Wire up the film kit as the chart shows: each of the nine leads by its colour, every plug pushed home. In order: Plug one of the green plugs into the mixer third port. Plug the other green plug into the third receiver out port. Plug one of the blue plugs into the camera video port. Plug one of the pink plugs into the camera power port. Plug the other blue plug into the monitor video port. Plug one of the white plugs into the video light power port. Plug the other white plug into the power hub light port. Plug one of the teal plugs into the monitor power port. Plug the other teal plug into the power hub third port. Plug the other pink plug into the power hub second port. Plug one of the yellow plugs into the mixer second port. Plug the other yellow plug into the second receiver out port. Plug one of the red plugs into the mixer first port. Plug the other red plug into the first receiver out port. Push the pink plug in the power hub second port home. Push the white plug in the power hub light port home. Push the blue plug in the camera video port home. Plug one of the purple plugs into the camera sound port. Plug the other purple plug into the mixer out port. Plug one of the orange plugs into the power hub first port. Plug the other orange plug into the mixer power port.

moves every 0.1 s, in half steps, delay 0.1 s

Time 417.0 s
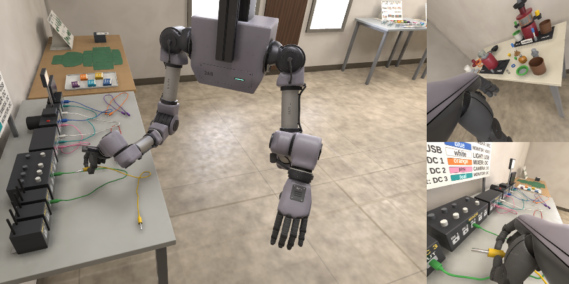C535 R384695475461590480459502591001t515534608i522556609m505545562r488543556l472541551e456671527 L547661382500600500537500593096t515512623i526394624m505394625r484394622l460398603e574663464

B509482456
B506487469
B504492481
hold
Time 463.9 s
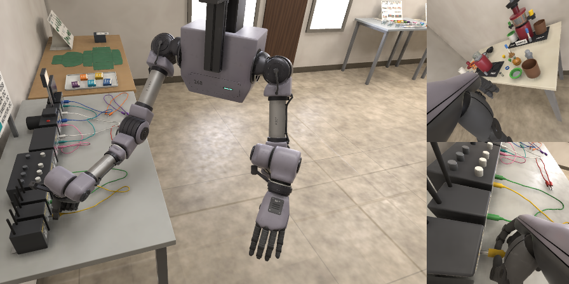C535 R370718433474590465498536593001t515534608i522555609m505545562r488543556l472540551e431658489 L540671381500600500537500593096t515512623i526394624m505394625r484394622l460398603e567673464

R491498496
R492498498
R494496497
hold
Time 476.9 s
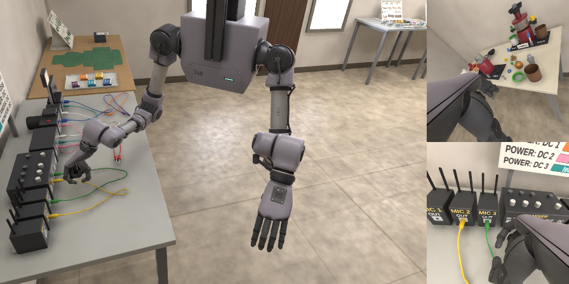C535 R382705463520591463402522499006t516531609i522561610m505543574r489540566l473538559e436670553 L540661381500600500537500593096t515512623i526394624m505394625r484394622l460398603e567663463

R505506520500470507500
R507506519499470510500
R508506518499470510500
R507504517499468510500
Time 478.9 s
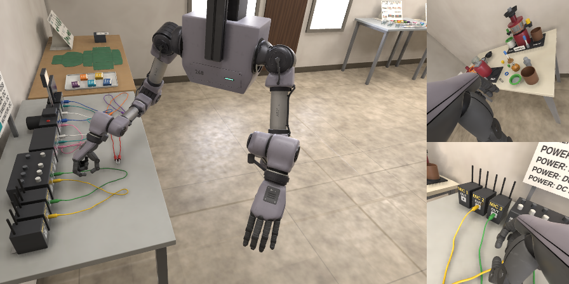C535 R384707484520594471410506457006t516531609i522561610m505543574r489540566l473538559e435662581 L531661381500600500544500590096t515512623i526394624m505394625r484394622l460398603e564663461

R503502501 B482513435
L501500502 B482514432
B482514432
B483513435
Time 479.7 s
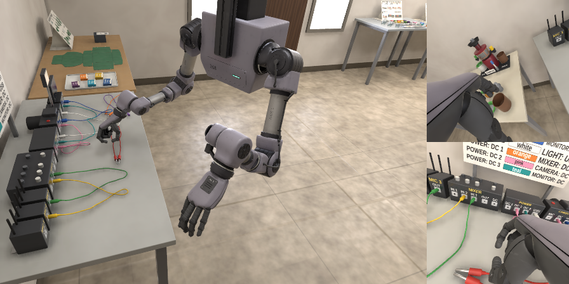C535 R391707538509594466401506491006t516531609i522561610m505543574r489540566l473538559e472662612 L495661391500600500572500570096t515512623i526394624m505394625r484394622l460398603e552663455

hold
hold
hold
hold
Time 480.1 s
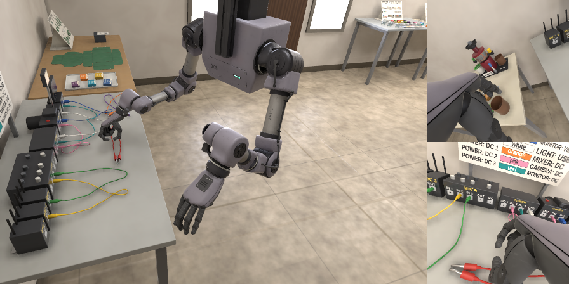C535 R391707539508594466401506491006t516531609i522561610m505543574r489540566l473538559e473662612 L494661391500600500572500569096t515512623i526394624m505394625r484394622l460398603e552663455

hold
hold
R500508500
R499518503
R499528503
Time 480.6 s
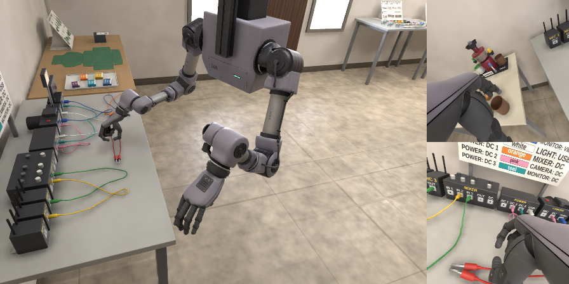C535 R391709539509594466401506491006t516531609i522561610m505543574r489540566l473538559e473663612 L494661392500600500572500569096t515512623i526394624m505394625r484394622l460398603e552663455

R501536502500502500500
R500542500
R500540500
R498530501
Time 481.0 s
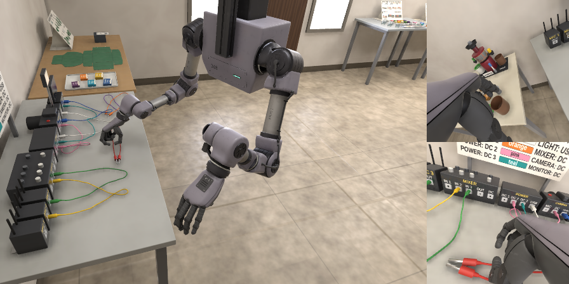C535 R391716539509594466401506492006t516531609i522561610m505543574r489540566l473538559e476665608 L494661392500600500572500569096t515512623i526394624m505394625r484394622l460398603e552663455

R499520503
R500510500
R500504500
hold
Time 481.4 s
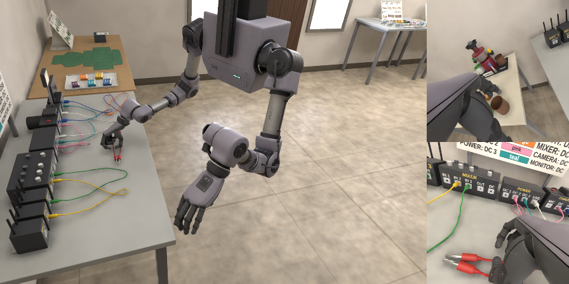C535 R391720539508594466400506492006t516531609i522561610m505543574r489540566l473538559e476665607 L494661392500600500572500569096t515512623i526394624m505394625r484394622l460398603e552663455

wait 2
R500502500
R501506502
R503510501
R503512501
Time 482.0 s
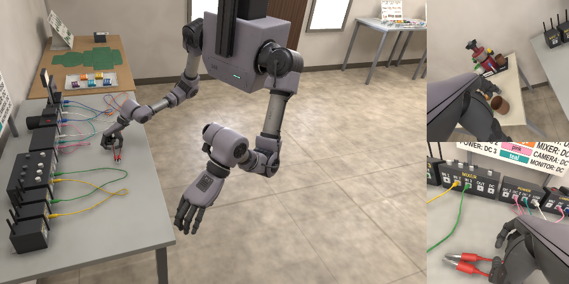C535 R390721539508594466400506492006t516531609i522561610m505543574r489540566l473538559e476665607 L494661392500600500572500569096t515512623i526394624m505394625r484394622l460398603e552663455

R501512502
R499512503
R499512503
hold
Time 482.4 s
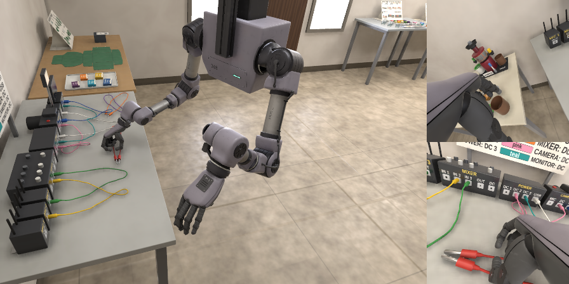C535 R391724540508594466400506492006t516531609i522561610m505543574r489540566l473538559e477666606 L494661392500600500572500569096t515512623i526394624m505394625r484394622l460398603e552663455

R500504500
hold
R503504501
hold
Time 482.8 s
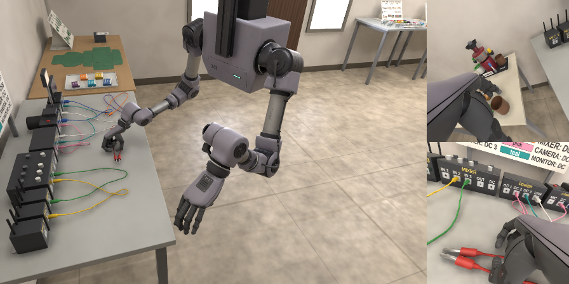C535 R391725540508594466400506492006t516531609i522561610m505543574r489540566l473538559e477666606 L494661392500600500572500569096t515512623i526394624m505394625r484394622l460398603e552663455

hold
R500502500
R500504500
R500504500
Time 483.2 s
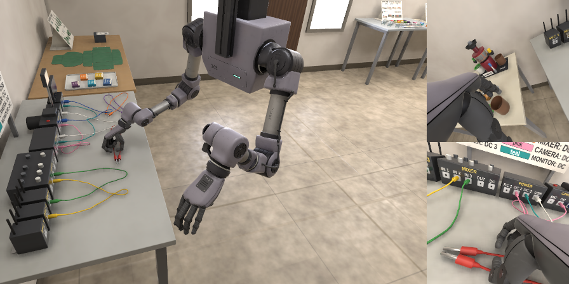C535 R391725540508594466400506492006t516531609i522561610m505543574r489540566l473538559e478666606 L494661392500600500572500569096t515512623i526394624m505394625r484394622l460398603e552663455

R500504500
R500504500
R500504500
R498504501
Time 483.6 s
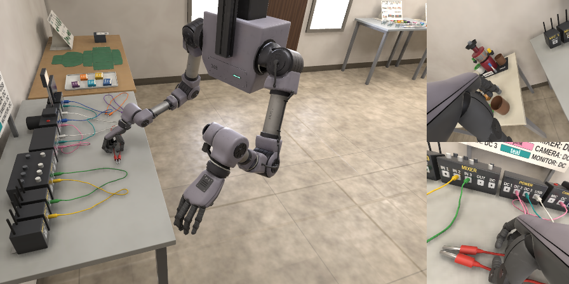C535 R391726540508594466400506492006t516531609i522561610m505543574r489540566l473538559e478666605 L494661392500600500572500569096t515512623i526394624m505394625r484394622l460398603e552663455

R497504499
R499502498
R502502499
R503504501
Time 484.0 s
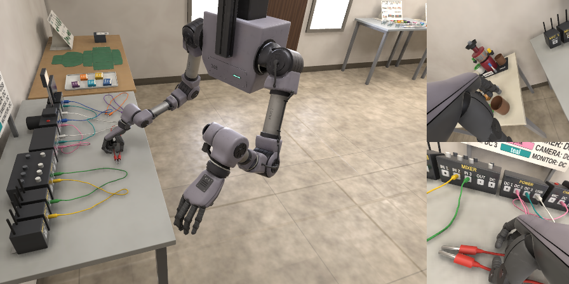C535 R391727540508594466400506492006t516531609i522561610m505543574r489540566l473538559e478666605 L494661392500600500572500569096t515512623i526394624m505394625r484394622l460398603e552663455

R501506502
R500506500
R500500500
hold
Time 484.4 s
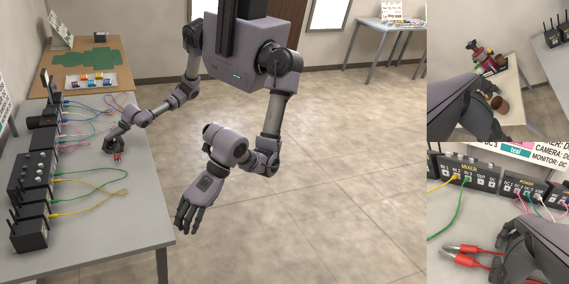C535 R391727540508594466400506492006t516531608i522561609m505543574r489540566l473538559e478666605 L494661392500600500572500569096t515512623i526394624m505394625r484394622l460398603e552663455

hold
hold
hold
Rt499500500
Rt500502500i500497500
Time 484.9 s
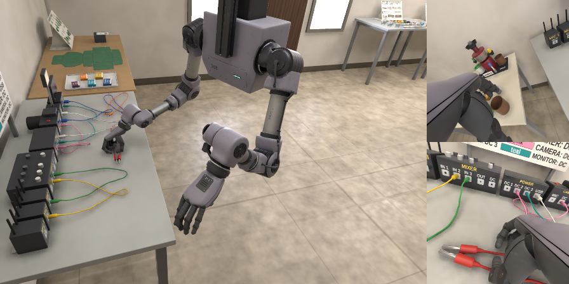C535 R391727540508594466400506492006t516531608i522561610m505543574r489540566l473538559e478666605 L494661392500600500572500569096t515512623i526394624m505394625r484394622l460398603e552663455

Rt500505500i500495500
Ri500495500
Ri500495500
Rt500503500i500495500
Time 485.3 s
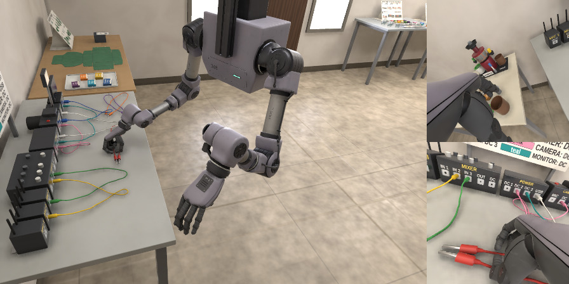C535 R391727540508594466400506492000t516535608i522556610m505543574r489540566l473538559e478666605 L494661392500600500572500569096t515512623i526394624m505394625r484394622l460398603e552663455

Ri500495500
Rt499503500i499495499
Rt499504500i499495499
Ri500495499
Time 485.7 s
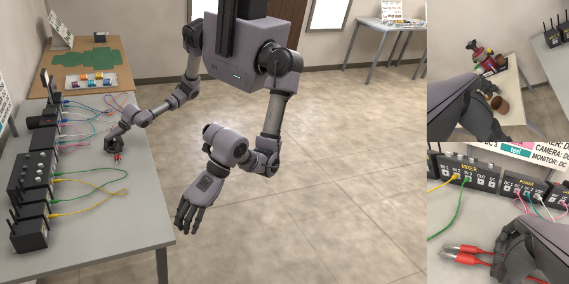C535 R391727540508594466400506492000t516538608i521551610m505543574r489540566l473538559e478666605 L494661392500600500572500569096t515512623i526394624m505394625r484394622l460398603e552663455

R500502500t500504500
Rt500502499i500497498r500500499
Rt500505497i499495496m500500497r500500497l500500498
hold
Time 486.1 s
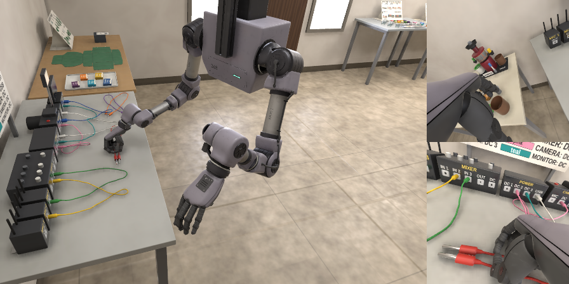C535 R391727540508594466400506492000t516537609i521550610m505543573r489540565l473538559e478666605 L494661392500600500572500569096t515512623i526394624m505394625r484394622l460398603e552663455

Rm500500497r500500497l500500497
Rm500500497r500500497
Rm500500497l500500498
Rm500500497r500500497l500500498
Rm500500497l500500498
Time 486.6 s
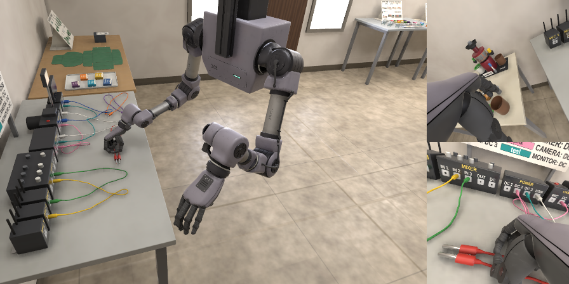C535 R391727540508594466400506492000t516537608i521550610m505543569r489540561l473538556e478666605 L494661392500600500572500569096t515512623i526394624m505394625r484394622l460398603e552663455

Rm500500497r500501497l500501498
Rm500501498
Rm500501498l500501499
R500498500r500501499l500501499
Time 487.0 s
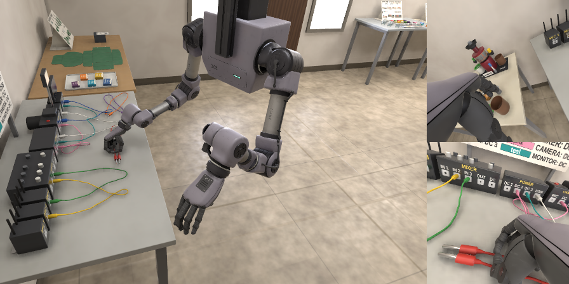C535 R391727540508594466400506492000t516537608i521550610m505544565r488541558l473539553e478666605 L494661392500600500572500569096t515512623i526394624m505394625r484394622l460398603e552663455

R500494500
R500488500t500505498
R498480501t500504499i500497498m500500501r500500501
R495476503499502498500m500500502r500499502l500500501
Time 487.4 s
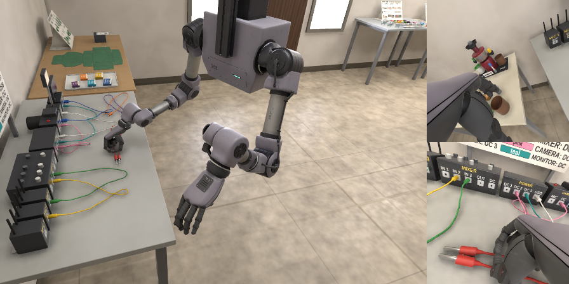C535 R391725540508594466400506492000t516537609i521550610m505544564r488542557l472540552e477666606 L494661392500600500572500569096t515512623i526394624m505394625r484394622l460398603e552663455

R487478501499506498500m500500503l500499502
R477482500500508500500r500500502
R467484499500508500500r500500501
R462488499500508500500r500500501
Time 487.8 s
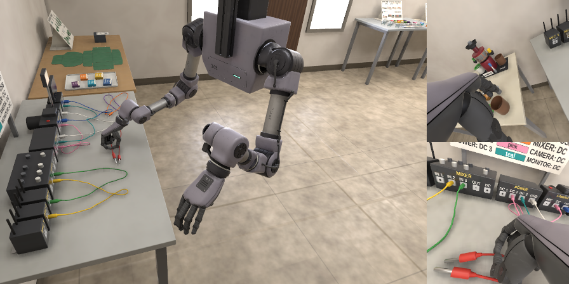C535 R386720540507594465400507497000t516538609i521550610m505544567r488542560l473539554e473665606 L494661391500600500572500569096t515512623i526394624m505394625r484394622l460398603e552663455

R462490499500508500500
R466496497500508500500
R466504497501508502500
R465512500501508502500
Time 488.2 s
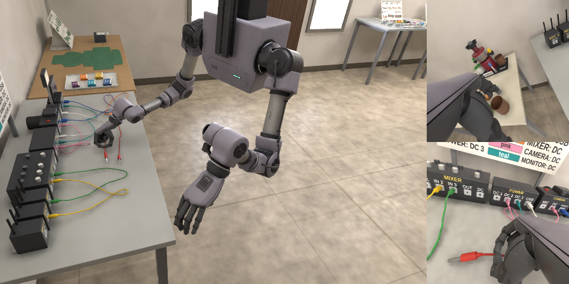C535 R378720540505594465400507503000t516538609i521550610m505544567r488541560l473539554e468666603 L494661392500600500572500569096t515512623i526394624m505394625r484394622l460398603e552663455

R469516502500508500500
R473518502500506500500
R482520501500504500500
R491518501
